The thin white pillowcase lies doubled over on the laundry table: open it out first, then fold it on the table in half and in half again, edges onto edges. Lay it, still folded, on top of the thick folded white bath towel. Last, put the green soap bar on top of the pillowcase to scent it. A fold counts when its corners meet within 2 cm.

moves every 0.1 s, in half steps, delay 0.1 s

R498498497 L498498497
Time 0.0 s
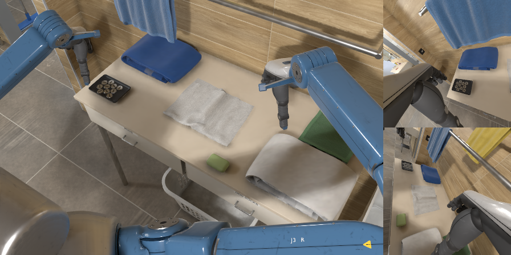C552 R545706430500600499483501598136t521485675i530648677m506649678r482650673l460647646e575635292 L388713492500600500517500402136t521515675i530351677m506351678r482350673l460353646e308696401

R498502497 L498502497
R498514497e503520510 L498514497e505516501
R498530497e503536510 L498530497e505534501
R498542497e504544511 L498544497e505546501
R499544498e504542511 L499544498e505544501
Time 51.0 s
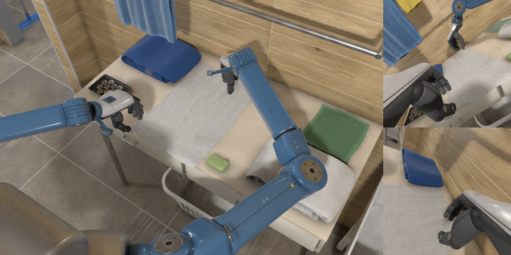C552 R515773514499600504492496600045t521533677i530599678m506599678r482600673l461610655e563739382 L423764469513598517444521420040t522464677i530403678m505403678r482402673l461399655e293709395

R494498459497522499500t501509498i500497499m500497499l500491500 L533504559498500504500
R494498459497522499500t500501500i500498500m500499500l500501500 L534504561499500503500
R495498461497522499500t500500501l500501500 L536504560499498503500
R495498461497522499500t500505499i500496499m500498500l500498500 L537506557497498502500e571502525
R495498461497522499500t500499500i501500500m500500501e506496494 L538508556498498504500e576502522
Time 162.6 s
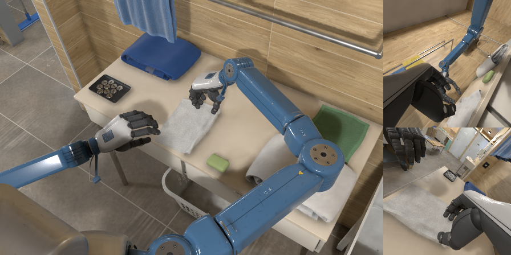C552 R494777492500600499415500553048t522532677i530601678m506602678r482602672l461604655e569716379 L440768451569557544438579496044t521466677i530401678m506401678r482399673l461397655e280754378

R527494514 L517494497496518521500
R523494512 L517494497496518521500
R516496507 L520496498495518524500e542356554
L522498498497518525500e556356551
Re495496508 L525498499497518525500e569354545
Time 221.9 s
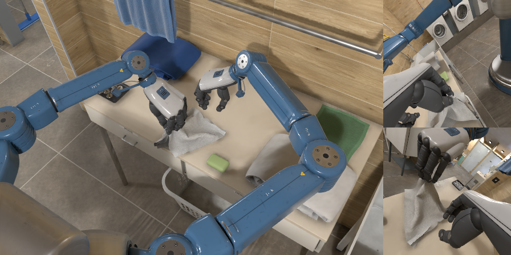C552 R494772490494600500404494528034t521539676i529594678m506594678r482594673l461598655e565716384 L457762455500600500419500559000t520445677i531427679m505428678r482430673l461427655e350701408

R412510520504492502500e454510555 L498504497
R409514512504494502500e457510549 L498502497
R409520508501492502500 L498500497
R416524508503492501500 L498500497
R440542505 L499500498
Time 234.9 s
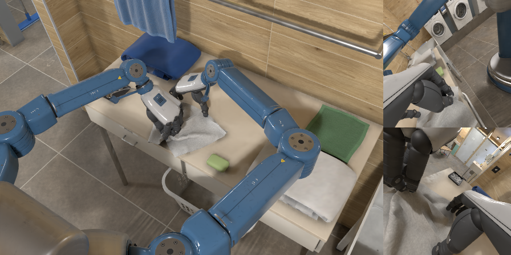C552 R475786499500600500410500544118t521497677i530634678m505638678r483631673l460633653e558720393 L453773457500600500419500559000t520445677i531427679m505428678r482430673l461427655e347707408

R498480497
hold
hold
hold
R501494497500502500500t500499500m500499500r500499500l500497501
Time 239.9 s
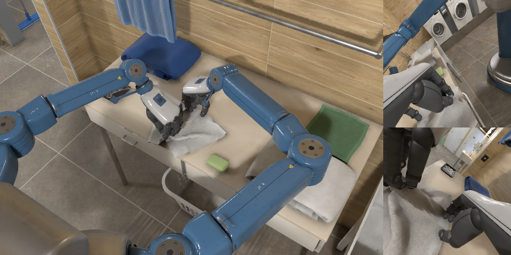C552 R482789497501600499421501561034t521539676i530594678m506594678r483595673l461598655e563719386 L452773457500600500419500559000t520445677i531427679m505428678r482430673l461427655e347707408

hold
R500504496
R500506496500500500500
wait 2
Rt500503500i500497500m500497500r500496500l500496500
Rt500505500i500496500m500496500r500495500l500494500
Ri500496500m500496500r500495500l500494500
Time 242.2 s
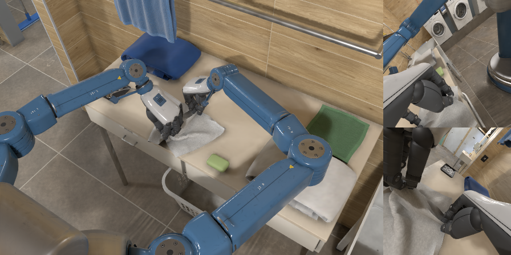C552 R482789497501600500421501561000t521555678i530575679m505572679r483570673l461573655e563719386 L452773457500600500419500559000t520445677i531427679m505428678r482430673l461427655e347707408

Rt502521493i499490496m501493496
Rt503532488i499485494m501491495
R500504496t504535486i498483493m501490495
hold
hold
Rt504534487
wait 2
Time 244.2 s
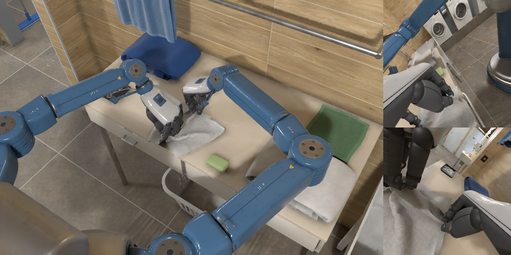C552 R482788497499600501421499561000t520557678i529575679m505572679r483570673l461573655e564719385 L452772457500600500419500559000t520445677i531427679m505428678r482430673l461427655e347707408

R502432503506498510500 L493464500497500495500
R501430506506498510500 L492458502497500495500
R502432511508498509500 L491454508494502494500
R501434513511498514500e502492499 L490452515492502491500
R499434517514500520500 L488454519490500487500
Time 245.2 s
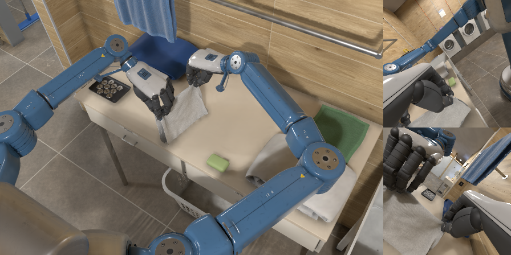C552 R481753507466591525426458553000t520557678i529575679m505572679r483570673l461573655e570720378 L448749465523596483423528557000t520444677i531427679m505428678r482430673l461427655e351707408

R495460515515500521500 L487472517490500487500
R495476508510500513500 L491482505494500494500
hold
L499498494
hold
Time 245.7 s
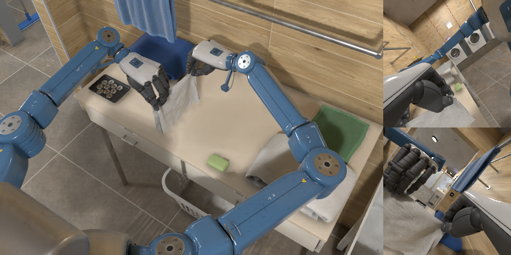C552 R480746511455583533433444549000t520557678i529575679m505572679r483570673l461573655e570722377 L446744469530593478425538555000t520444677i531427679m505428678r482430673l461427655e355708408

hold
hold
hold
hold
hold
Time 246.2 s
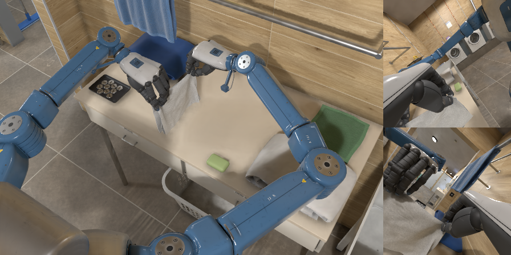C552 R479746511455583533433444549000t520557678i529575679m505572679r483570673l461573655e570723377 L447744469530593478425537555000t520444677i531427679m505428678r482430673l461427655e355707408

hold
hold
hold
hold
hold
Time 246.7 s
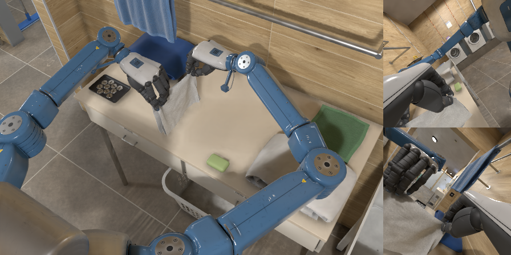C552 R479747511455583533433444549000t520557678i529575679m505572679r483570673l461573655e570723377 L447744469530593478425537555000t520444677i531427679m505428678r482430673l461427655e355707408

hold
hold
hold
hold
hold
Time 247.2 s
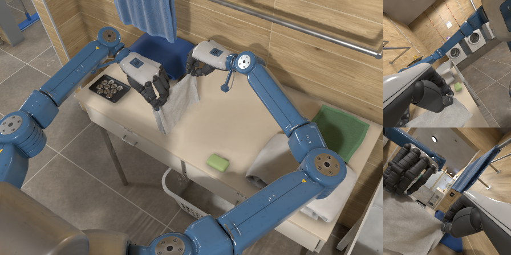C552 R479747511455583533433444549000t520557678i529575679m505572679r483570673l461573655e570723377 L447744469530593478425537555000t520444677i531427679m505428678r482430673l461427655e355707408

hold
hold
hold
hold
hold
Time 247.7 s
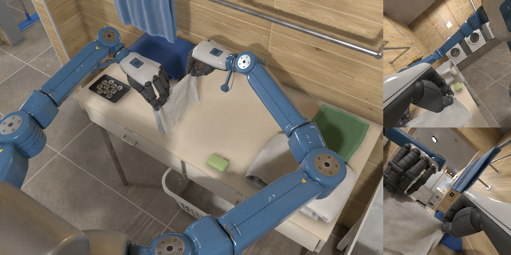C552 R479747511455583533433444549000t520557678i529575679m505572679r483570673l461573655e570723377 L447744469530593478425537555000t520444677i531427679m505428678r482430673l461427655e355707408

hold
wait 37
R488498507502500503500 L486498504508500509500
R475500517504500507500e480514526 L477500512517498520500
R471504522504500507500e476516530 L474500515520498525500
R471502522506500506500e477518528 L474502515519498528500
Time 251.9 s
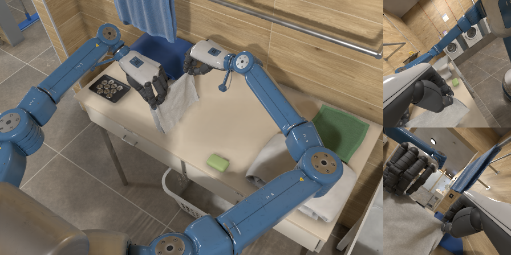C552 R476747514452581535435441547000t520557678i529575679m505572679r483570673l461573655e568724380 L442745473518597487421523557000t520444677i531427679m505428678r482430673l461427655e355702408

R471502522504500507500 L476500514519500528500
R473500521504500507500 L476500514521500527500
R471500522507500508500 L476502514521500527500
R471502522507500508500 L476502514521498527500
R474504518506500506500 L479504512520498525500
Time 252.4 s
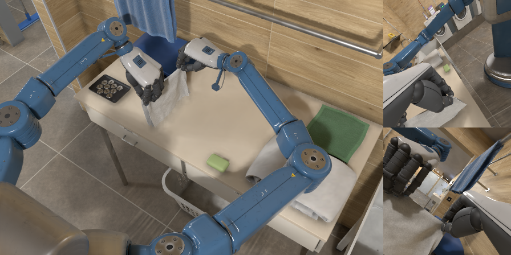C552 R468748521446576537438435544000t520557678i529575679m505572679r483570673l461573655e562730386 L435746479492600505419491557000t520444677i531427679m505428678r482430673l461427655e358693406

R482506513506500506500 L485508506520500525500
R499520498 L505520492516500519500
R519530484 L523530479509500511500
R534524475 L534528471
R540516469499500498500 L541516466e520528502
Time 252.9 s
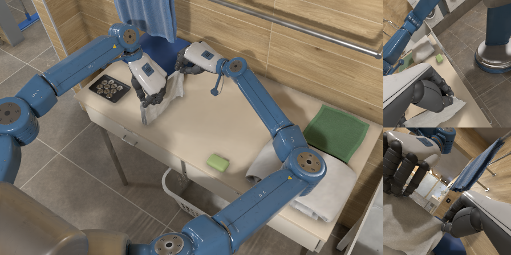C552 R470754521444573539440432542000t520557678i529575679m505572679r483570673l461573655e563735384 L437753478477596515421473555000t520444677i531427679m505428678r482430673l461427655e359690405

R541510466 L540510465e517530501
R541510466498500497500 L540512465
R539514468494500494500 L539514468500500496500
R540514469493498492500e514484485 L539516468499500494500
R538518470492498491500 L539518468497500495500
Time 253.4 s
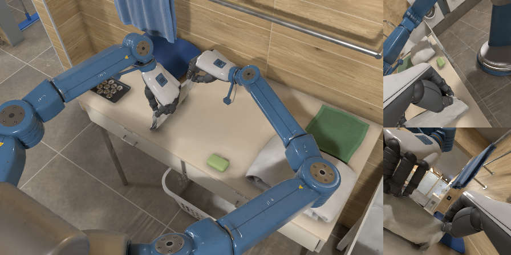C552 R481759512448577537438436544000t520557678i529575679m505572679r483570673l461573655e570732375 L449757470479597515421474555000t520444677i531427679m505428678r482430673l461427655e361694406

R538516470492500491500 L539518468497500495500
R538518470494500490500 L537522469496500493500
R536522471494500490500 L535524470496500493500
R533526473492500491500 L534528471496502493500
R533530473492498491500 L533530473496500493500
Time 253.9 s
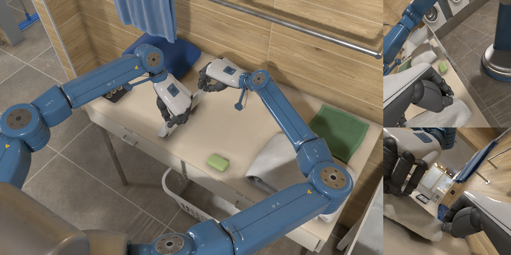C552 R493766504455583532433444549000t520557678i529575679m505572679r483570673l461573655e575728368 L460764462483598511420480556000t520444677i531427679m505428678r482430673l461427655e364699406

R531530474494498490500 L533532473496500493500
R530532475493500488500 L532532472496500493500
R530532475490500487500 L530534473498500492500
R528534476490500487500 L529534474498500492500
R526534477492500486500 L526538477496500493500
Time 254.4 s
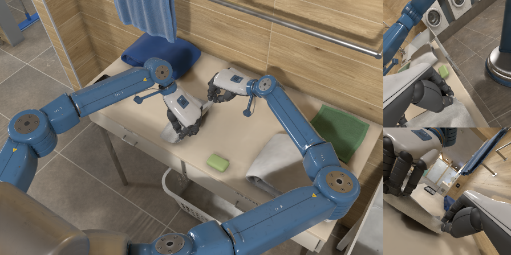C552 R502776498463589526427455552000t520557678i529575679m505572679r483570673l461573655e577726364 L470774455489599508419487557000t520444677i531427679m505428678r482430673l461427655e366706407

R524536478490500487500 L526538477496500493500
R527534479489500486500 L528536476496500493500
R529530478488500484500 L530532475499500494500
R528520476490500483500 L530522475500500496500
R523510479491500485500 L525512476498500497500
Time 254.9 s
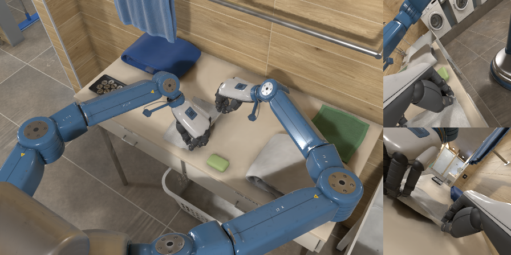C552 R510786492476596517422471556000t520557678i529575679m505572679r483570673l461573655e578724362 L478784449494600504418492557000t520444677i531427679m505428678r482430673l461427655e370713406

R513500487494500490500 L514502485
Re496494512
hold
R497496499
hold
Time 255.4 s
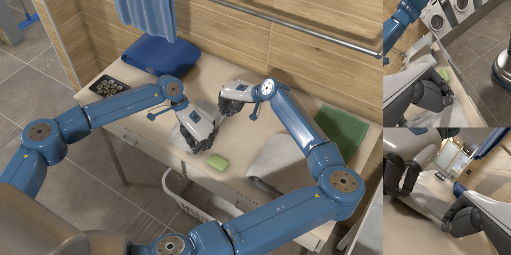C552 R512787490480597514421476556000t520557678i529575679m505572679r483570673l461573655e578722362 L480785448495600504418494557000t520444677i531427679m505428678r482430673l461427655e371714406

R496494498 L498496497
R489480502503498505500 L489484502504500502500
R482466509509498511500 L480468510506500506500
R475452513511500514500 L473452516507500508500
R470444516513500518500 L468442517506500510500
R469440518514500520500 L465438519506500510500
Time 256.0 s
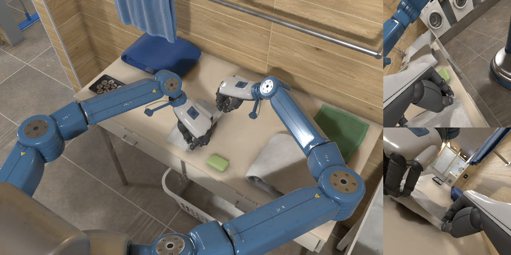C552 R508779493472594520423466554000t520557678i529575679m505572679r483570673l461573655e578723362 L476777451490599508419487557000t520444677i531427679m505428678r482430673l461427655e369707406

R469438518513500518500 L467438519506500510500
R467438519513500518500 L467438519509500511500
R466438518513500518500 L466436518510500513500
R466438518512500516500 L465436519507500512500
R465438519512500516500 L465438519507500512500
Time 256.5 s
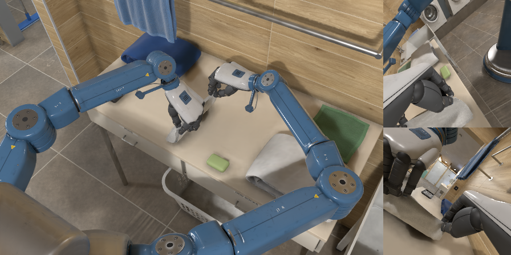C552 R499762500457585531430447549000t520557678i529575679m505572679r483570673l461573655e577724364 L466760457480597515421475555000t520444677i531427679m505428678r482430673l461427655e368694405

R464444522513500518500 L464444522508500514500
R464452522514500520500 L464448522509500515500
R469464518511500519500 L471460517508500514500
R477472512508500514500e483534519 L478472511506500510500
R487484505e487530513 L488484503
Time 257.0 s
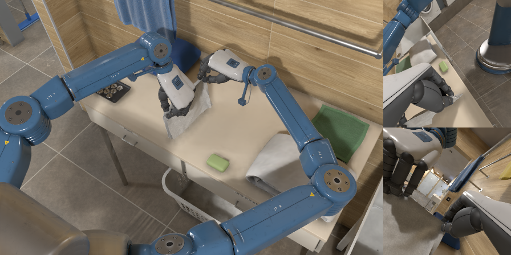C552 R490749506444573539440432542000t520557678i529575679m505572679r483570673l461573655e574730368 L457747464470593522424463553000t520444677i531427679m505428678r482430673l461427655e370684403

hold
L496498498501500502500
hold
hold
hold
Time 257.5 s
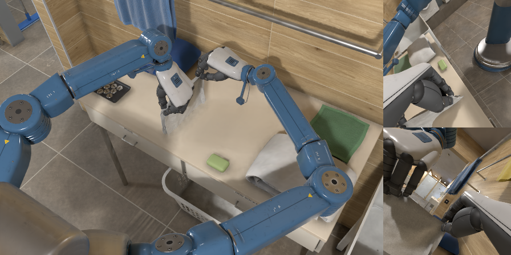C552 R489748507443572540441431541000t520557678i529575679m505572679r483570673l461573655e574731368 L456746465468592523425461553000t520444677i531427679m505428678r482430673l461427655e370684402

R497496495
hold
hold
hold
hold
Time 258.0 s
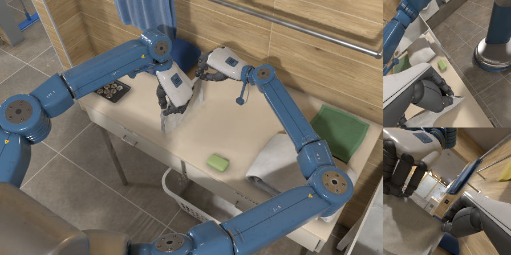C552 R488748507443572540441431541000t520557678i529575679m505572679r483570673l461573655e574731368 L456746465468592523425461553000t520444677i531427679m505428678r482430673l461427655e370684402

hold
hold
hold
hold
hold
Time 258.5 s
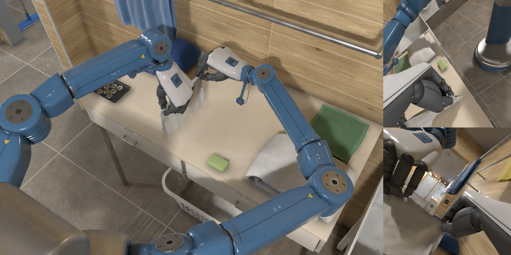C552 R488748507443572540441431541000t520557678i529575679m505572679r483570673l461573655e574731368 L456746465468592523425461553000t520444677i531427679m505428678r482430673l461427655e370684402

hold
hold
hold
hold
hold
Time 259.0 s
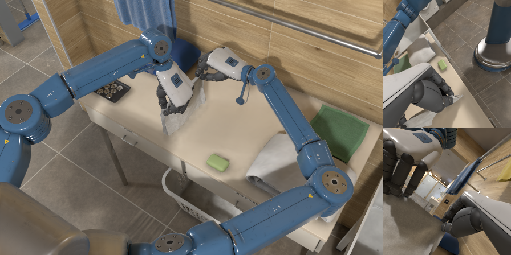C552 R488748507443572540441431541000t520557678i529575679m505572679r483570673l461573655e574731368 L456746465468592523425461553000t520444677i531427679m505428678r482430673l461427655e370684402

hold
hold
hold
hold
hold
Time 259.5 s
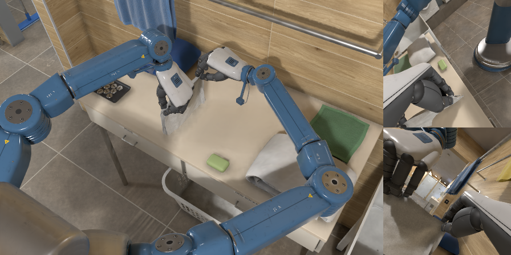C552 R488748507443572540441431541000t520557678i529575679m505572679r483570673l461573655e574731368 L456746465468592523425461553000t520444677i531427679m505428678r482430673l461427655e370684402

hold
hold
hold
hold
hold
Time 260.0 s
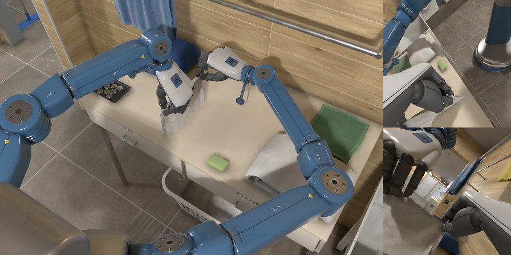C552 R488748507443572540441431541000t520557678i529575679m505572679r483570673l461573655e574731368 L456746465468592523425461553000t520444677i531427679m505428678r482430673l461427655e370684402

hold
hold
hold
hold
hold
hold
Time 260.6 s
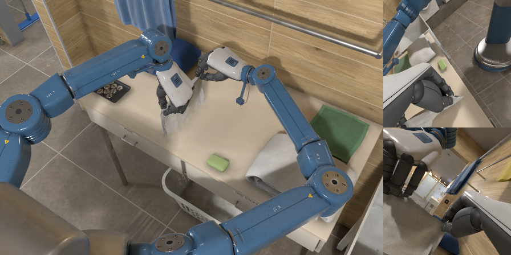C552 R488748507443572540441431541000t520557678i529575679m505572679r483570673l461573655e574731368 L456746465468592523425461553000t520444677i531427679m505428678r482430673l461427655e370684402

hold
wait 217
R456496528e465536547 L455500527
R412500559501500502500e439546581 L412502559
R383508577 L384506579
R398508568 L397512566
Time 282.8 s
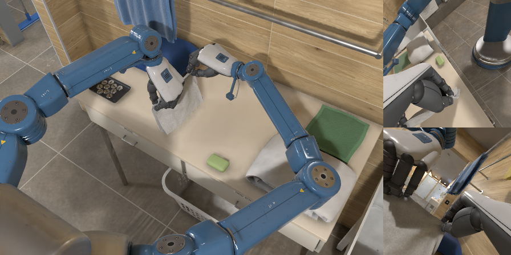C552 R474749518442572539441430541000t520557678i529575679m505572679r483570673l461573655e564737381 L441747476468592523425461553000t520444677i531427679m505428678r482430673l461427655e363686404

R472530512501502497500 L477532512499500498500
R558552453500502496500 L560556452499500498500e526548505
R607566425497502490500 L610570418498500497500e538562505
R605574423489500481500 L610572416495500491500e537564504
R590578432481500472500 L592578429491500485500
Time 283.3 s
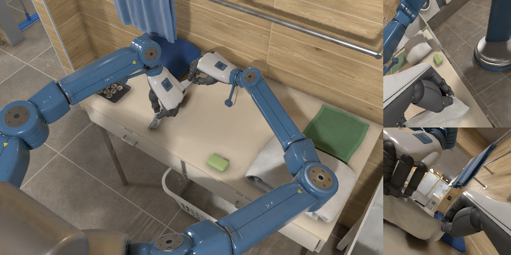C552 R486764509449578537436437545000t520557678i529575679m505572679r483570673l461573655e571736371 L454763466472594519423466554000t520444677i531427679m505428678r482430673l461427655e365697406

R579580441476500468500 L581580437487502478500
R573572447475500466500 L576572443486502476500
R568560450476498468500 L570560446487500478500
R558542456482498474500 L558544453489500481500
R548528464486500480500 L546530463491500485500
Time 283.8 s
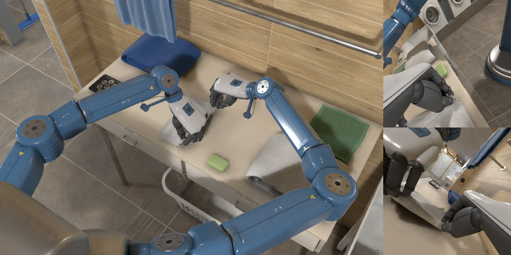C552 R506783494473594519423467554000t520557678i529575679m505572679r483570673l461573655e577728363 L475782452489599507419487557000t520444677i531427679m505428678r482430673l461427655e370713406

R533516473489500486500 L533518473496500489500
R519508484494500490500 L519510482498500492500
R505502492 L506502490
hold
hold
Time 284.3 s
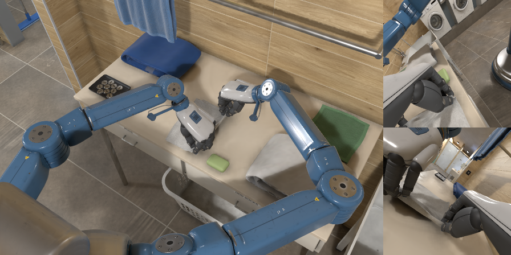C552 R512787490480597515421475556000t520557678i529575679m505572679r483570673l461573655e578726361 L480785448494600505419492558000t520444677i531427679m505428678r482430673l461427655e371717406

hold
R503498493506498510500 L495496499490500487500
R509498488512498521500 L491496501483500475500
R515502486517500525500 L489500504481498472500
R515504486518500526500 L492500502480500475500
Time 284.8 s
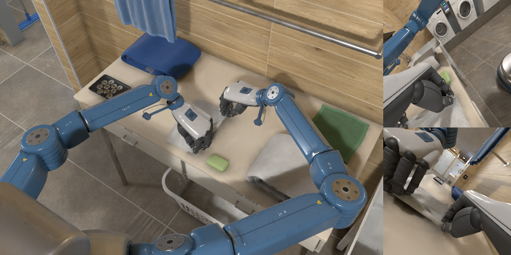C552 R513786489468592522424461552000t520557678i529575679m505572679r483570673l461573655e580727356 L480785448508600495419510557000t520444677i531427679m505428678r482430673l461427655e366724406

R516508488515500526500 L494500501482500478500
R515508491512500521500e502510492 L495500499486500480500e504528495
R508504493507500512500
L496498498498500497500
hold
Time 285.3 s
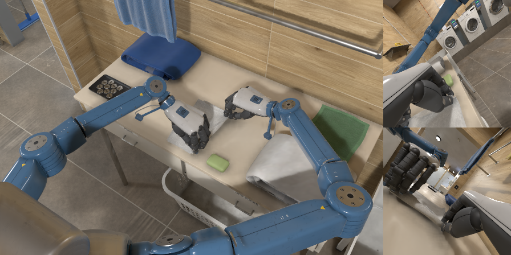C552 R516788488455584531431446548000t520557678i529575679m505572679r483570673l461573655e582727352 L480785448522596485421527556000t519444677i531427679m505427678r482430673l461427655e364730405

hold
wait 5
Rt504526489i499487495m501494496r499503500l500503500
Rt502507495i500502499m501506498r499509500l500509500
Rt501489499i500509499m501515499r500515500l500519500
Rt501484500i500515501r500520501l500515500
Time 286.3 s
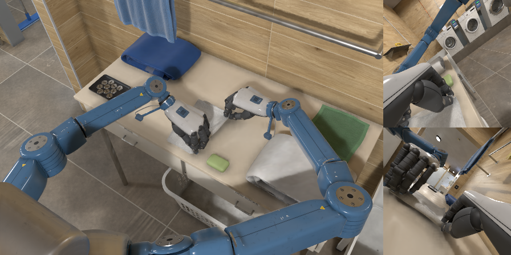C552 R516788488455584530431446548000t520558676i529577678m506576677r482576673l461578655e582727352 L480785448522596485421527555000t519444677i531427679m505427678r482430673l461427655e364731405

Rt501481501i500516500m500514501r500513500
Rt500491500i500509500m500507500l500506500
Rt500493501i500502499
Rt500494501
hold
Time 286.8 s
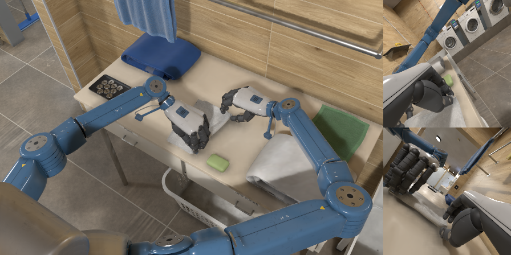C552 R515787488455584530431446548026t522544676i529591678m506592678r482592673l461595655e582727352 L480785448522596485421527555000t519444677i531427679m505427678r482430673l461427655e364731405

hold
Rt500493502
hold
R501490495497502495500
R507478491494502490500t499493502
R500458500490500483500 L498496497
R489442516487500478500t500501500
